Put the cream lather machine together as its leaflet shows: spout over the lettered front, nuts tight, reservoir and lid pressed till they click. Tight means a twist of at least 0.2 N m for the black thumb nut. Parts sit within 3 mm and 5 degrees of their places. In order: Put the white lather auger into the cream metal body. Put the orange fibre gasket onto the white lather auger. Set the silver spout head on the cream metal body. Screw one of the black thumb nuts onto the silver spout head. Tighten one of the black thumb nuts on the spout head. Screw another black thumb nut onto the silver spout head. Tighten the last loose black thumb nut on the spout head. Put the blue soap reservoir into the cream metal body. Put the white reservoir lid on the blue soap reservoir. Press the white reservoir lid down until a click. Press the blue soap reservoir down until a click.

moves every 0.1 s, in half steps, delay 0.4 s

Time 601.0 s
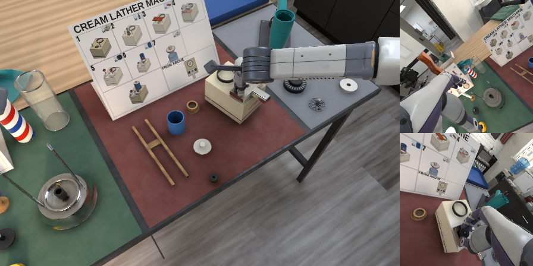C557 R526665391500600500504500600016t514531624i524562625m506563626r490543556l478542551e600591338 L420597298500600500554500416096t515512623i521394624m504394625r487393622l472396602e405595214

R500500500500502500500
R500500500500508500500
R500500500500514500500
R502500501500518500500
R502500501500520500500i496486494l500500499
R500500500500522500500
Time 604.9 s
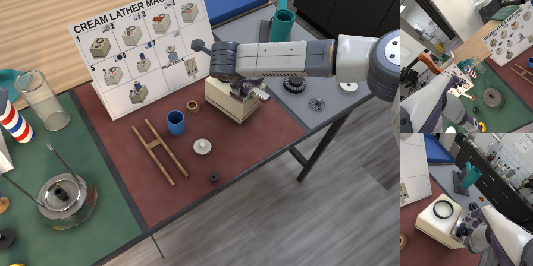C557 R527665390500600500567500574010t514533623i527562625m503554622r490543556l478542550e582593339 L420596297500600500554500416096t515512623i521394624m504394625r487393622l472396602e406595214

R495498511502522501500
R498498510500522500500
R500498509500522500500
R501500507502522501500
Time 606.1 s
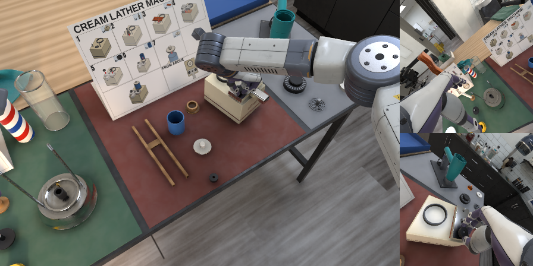C557 R526666390500600500588500547009t508535622i525562625m505556623r490543556l478542550e573596339 L420596298500600500554500416096t515512623i521394624m504394625r487393622l472396602e406595214

Rt499500500i501499500m499500500
Rt499498500i501502500m499503501
Rt499497499i500504500m500505500
Rt502495500i500506500m500508501r500499502l500499501
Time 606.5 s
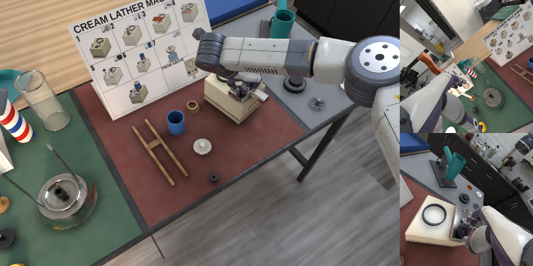C557 R526666390500600500588500547009t509535622i523563625m506555622r490543556l478542550e573596339 L420596297500600500554500416096t515512623i521394624m504394625r487393622l472396602e406595214

R498500504t506495501i500504500m501509502r500497503l501498505
Rt508496502i499503501m501507502r500498506l501499504
Rt508498502r500499504l501499506
Rt503500501m500501501
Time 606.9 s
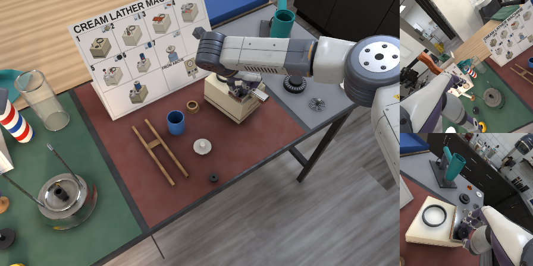C557 R526666391500600500588500547017t507530622i525566625m505559623r490543556l478542550e573596339 L420596298500600500554500416096t515512623i521394624m504394625r487393622l472396602e406595214

R502500501t500501500i500503500r500500502l500499504
R502498501r500500502l500500502
R502496501t499501500r500500502l500500501
Rr500500502
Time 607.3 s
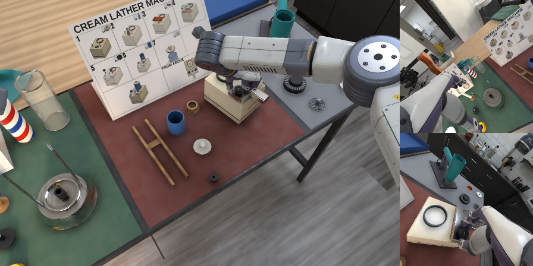C557 R526665391500600500588500547027t515525624i524567625m506567625r490540561l479540555e573596339 L420596298500600500554500416096t515512623i521394624m504394625r487393622l472396602e406595214

Rr500500502
Ri501503501r500500502
hold
hold
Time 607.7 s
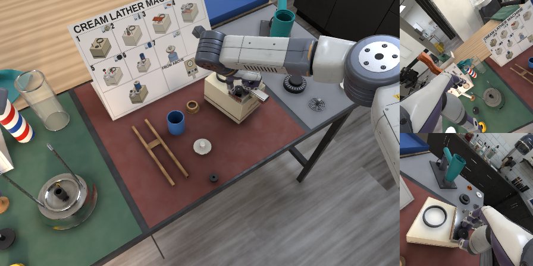C557 R526665391500600500588500547026t515526624i523568625m506567626r490540564l478539559e573596339 L420596298500600500554500416096t515512623i521394624m504394625r487393622l472396602e405595214

hold
R500488500i500503501e498488499
R500476500
R498468495500496500500i500500501
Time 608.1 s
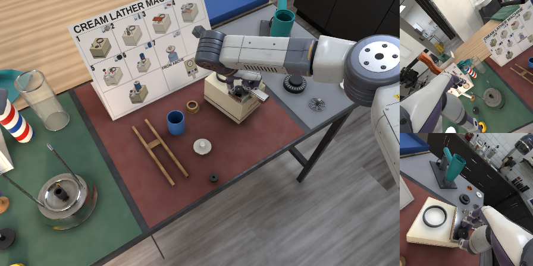C557 R526665391500600500588500547026t515526625i524568625m506567626r490540566l478539559e573596339 L420596298500600500554500416096t515512623i521394624m504394625r487393622l472396602e405595214

R497468488500490500500i500497500
R494476480500478500500i500496499
R493486472500470500500
R491490467500468500500
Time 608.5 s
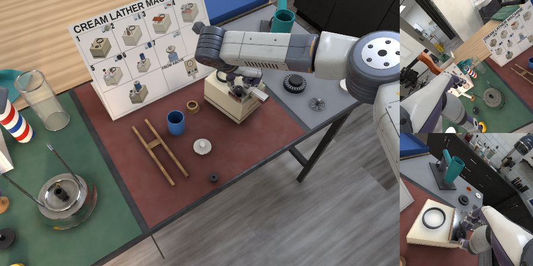C557 R526662391500600500588500547028t515526625i524571626m506567626r490540566l478539559e573594339 L420596298500600500554500416096t515512623i521394624m504394625r487393622l472396602e405595214

R491492467497468501500e530480497
R494494471498470499500
R498494477500474500500
R498496481500480500500
